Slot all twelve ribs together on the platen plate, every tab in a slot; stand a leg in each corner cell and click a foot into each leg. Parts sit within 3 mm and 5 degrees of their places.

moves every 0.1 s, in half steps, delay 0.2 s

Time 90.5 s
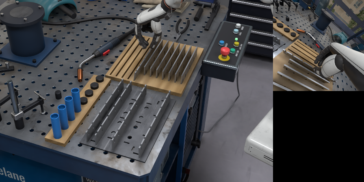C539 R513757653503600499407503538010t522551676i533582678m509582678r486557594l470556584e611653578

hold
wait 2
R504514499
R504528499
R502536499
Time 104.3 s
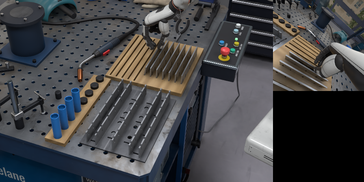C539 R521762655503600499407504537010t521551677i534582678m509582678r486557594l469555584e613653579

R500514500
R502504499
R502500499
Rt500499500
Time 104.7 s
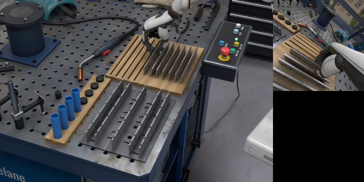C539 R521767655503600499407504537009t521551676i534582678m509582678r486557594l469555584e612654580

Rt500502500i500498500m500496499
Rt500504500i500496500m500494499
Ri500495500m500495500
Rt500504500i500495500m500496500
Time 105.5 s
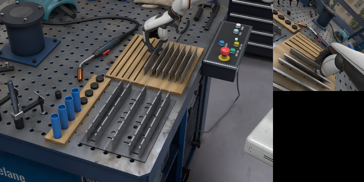C539 R521767655503600499407503537003t521553677i534576679m509578678r486557594l469555584e612654581

Rt503531487i497486494m498486493r500500496
R502496499m499485493r500500496l501501496
R502494499t503529488r500500496
R502486499r500500496l501501497
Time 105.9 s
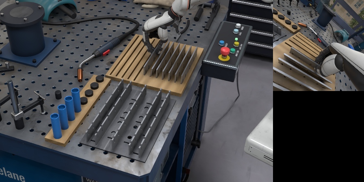C539 R521767655503600499407503537000t521556676i533577678m509577677r486557590l470556581e612654581

R500478500r500501496l500501497
R502468499502502506500
R504462499504500509500r500501496l500501497
R506460498504500511500
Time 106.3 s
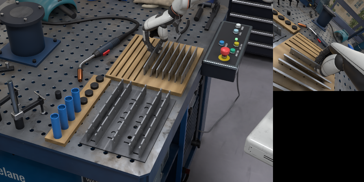C539 R521765655503600499407503537000t522556676i534577678m510576678r486558585l470558576e613653579

R504464499502500510500r499501497l500501497
R503474497500500506500
R502482499500500504500r499502498
hold
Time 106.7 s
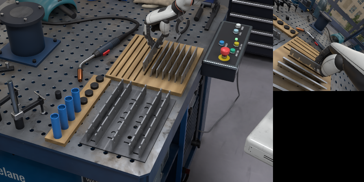C539 R521758655495600502407495537000t522556676i534577678m510576678r486558581l469559573e617649576

R502492499
hold
hold
R502476499
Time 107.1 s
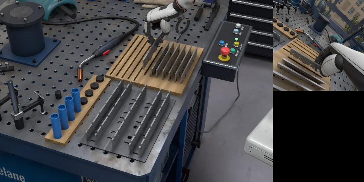C539 R521756655494600502407494537000t522556676i534577678m510576678r486560580l469559573e617649576

R500456496
R495436483
R490432463
R478444433500492500500
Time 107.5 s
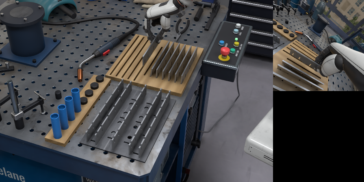C539 R520749654494600502407494537000t522556676i534577678m510576678r486560580l469559573e619647573

R472468412497484499500
R469488405497476499500
R470494408497468499500
R473496414496464500500
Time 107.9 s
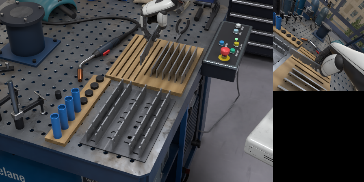C539 R514742637494600502404494527000t522556676i534577678m510576678r486560580l469559573e621643565

R472498419496462500500
R472498419496462500500
R472496419494462500500
R472496419494464500500
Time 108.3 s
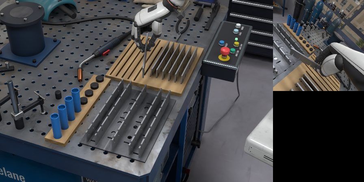C539 R508742618496600500400496499000t522556676i534577678m510576678r486560580l469559573e619643563

R471496417496462500500
R473496416495462498500m497485492r500502499
R473496420493464498500
R473498420494464500500
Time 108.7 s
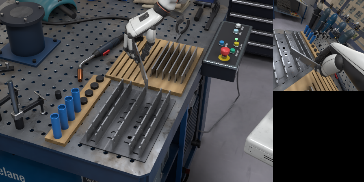C539 R502741600498600497404497472000t522556676i534577678m510576678r486560580l469559572e615645562

R472496419496462500500
R474496418496462500500
R472496419496464500500
R472498419496464500500
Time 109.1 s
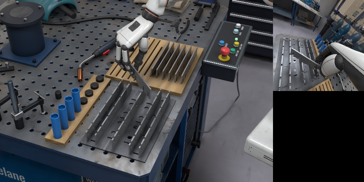C539 R496741582500600495416497446000t521556676i533577678m508576677r486561579l469559572e608648561

R472496419495464498500
R475496420493464498500
R474496418494462500500
R472496419496464500500
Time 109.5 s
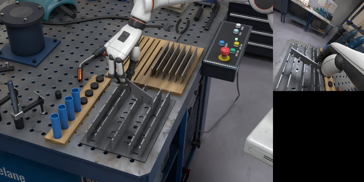C539 R490741564502600493434497425000t521556676i533577678m508576677r486561579l469559572e599653559

R471496417495464498500
R472500412497468497500
R470504408497472499500
R473518416497482499500
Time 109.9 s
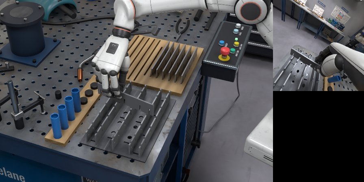C539 R483742546506600493456496410000t521556676i533577678m508576677r486561579l469559572e588661556

R480534433498492501500
R492540462496498501500
R500532489496500501500
R503522503
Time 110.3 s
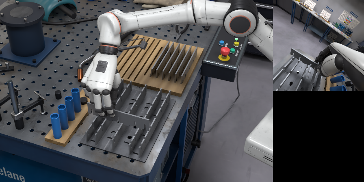C539 R478749531507600493465496407000t521556676i533577678m508576677r486561579l469559572e581667551

R503514503t502529488
R503506501
R503502501
hold
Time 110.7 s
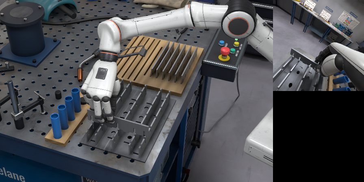C539 R478753531506599492465495407000t521556676i533577678m508576677r486561579l469559572e580668552

hold
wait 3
R505494502
hold
hold
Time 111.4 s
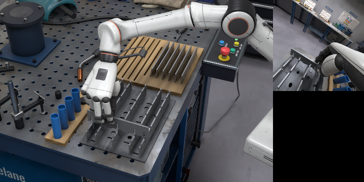C539 R478754531506599492464495407000t521556676i533577678m508576677r486561579l469559572e580668552

R503494501
hold
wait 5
R503496501499498498500
R503498503499496498500
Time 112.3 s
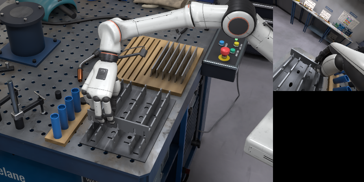C539 R478753532506599492464495407000t521556676i533577678m508576677r486561579l469559572e580668552

R503504503
R504510500
R504512499t501528488
R504512500
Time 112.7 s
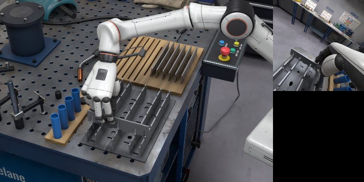C539 R478755532507599492466495406000t521556676i533577678m508576677r486561579l469559572e579669552

R503514501
R503518501
R503518501
R504518500
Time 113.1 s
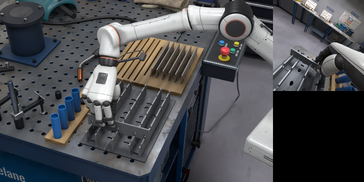C539 R478760532507599492466495406000t521556676i533576678m508576677r486561579l469559572e578671552

R504518500
R503520501
R503518501
R504514500
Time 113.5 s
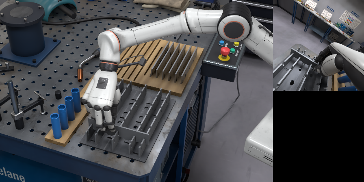C539 R478765532507599492466495406000t521556676i533577678m508576677r486561579l469559572e577672552

R504508500
R503506501
R503504501
hold
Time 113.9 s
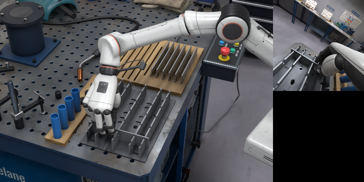C539 R478768532507599492466495406000t521556676i533577678m508576677r486561579l469559572e577673552

hold
R504500500t501521492i498489496m500489495
Rt500507498i499496499m500496499
Rt500499500i500501500m500501500
Rt500499500i500501500m499501500
Rt500498500i500502500m500502500
Rt500498500i500502500m500502500
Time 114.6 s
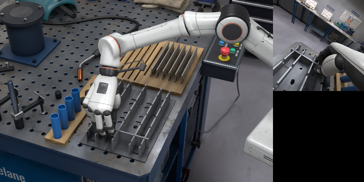C539 R478768532507599492466495406002t521554677i534578678m508577678r486561579l469559572e576673553

R503498501t500497499i500503499m500503499
hold
Rt500499500i500501500r500499502l500499502
Rt501500501i500501501m500501501r500496505l500498505
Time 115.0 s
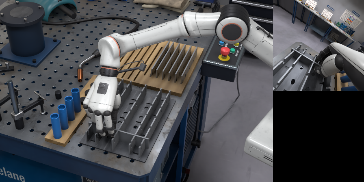C539 R478769532507599492466495406007t520552676i534581677m508580677r486561579l469559572e576674553

R503496501t501500501m501501501r500495507l501496506
R503488501r500498508l501498507
R503476501
R503460501r500500503l500501504
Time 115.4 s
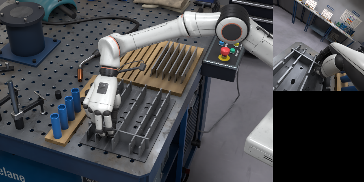C539 R478769532507599492466495406009t521551677i534582678m508582678r486557585l469556578e576673553

R504450505r500500503l501500502
R515444526503504501500r500500503l501500502
R525446553502510499500r500500503l501500502
R534462575500520500500r500500503l500499502
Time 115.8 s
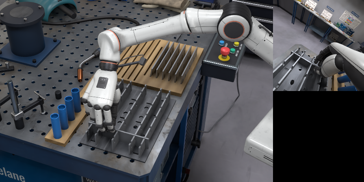C539 R479760533507599492466495406010t521551677i534582678m509582678r486557591l470556582e580669553

R539482588502528499500
R540494590503532497500r500500501
R537496584503534497500
R536498580504536499500
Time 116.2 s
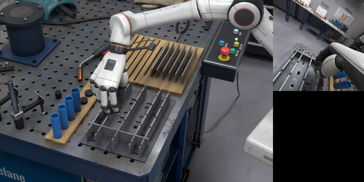C539 R486754550506600492450496413010t521551677i534582678m509582678r486557594l469555585e589660558

R538498580504536499500
R539498582506536498500
R537498582506536498500
R537496582504536500500
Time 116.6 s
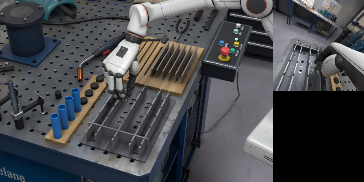C539 R493754568505600492428498430010t521551677i534582678m509582678r486557594l469555585e599653562

R537496582504536500500
R539498582506536498500
R536498580506536498500
R537498582506536498500
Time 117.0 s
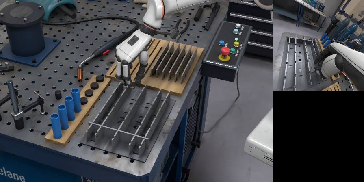C539 R500754586504600493412500453010t521551677i534582678m509582678r486557594l469555585e608649564

R536498580506534498500
R537498582506536498500
R536498580506536498500
R537498582506536498500
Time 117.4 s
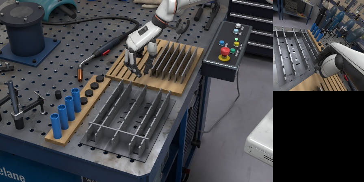C539 R508754604503600495402502478010t521551677i534582678m509582678r486557594l469555585e613646565

R536498580506536498500
R536498580506536500500
R536498580506536500500
R537498584506534498500
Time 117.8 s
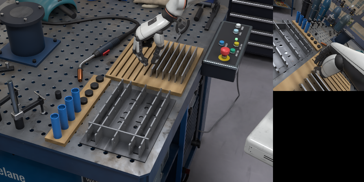C539 R515754622503600496400503507010t521551677i534582678m509582678r486557594l469555585e618645567

R537498589506532498500
R536498587506526498500
R534500581504518499500
R525506559
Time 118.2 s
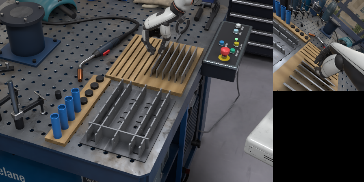C539 R523754641503600497405504532010t521551677i534582678m509582678r486557594l469555585e619646570

R517510536
R508512516504500499500
R504510505
R502508499
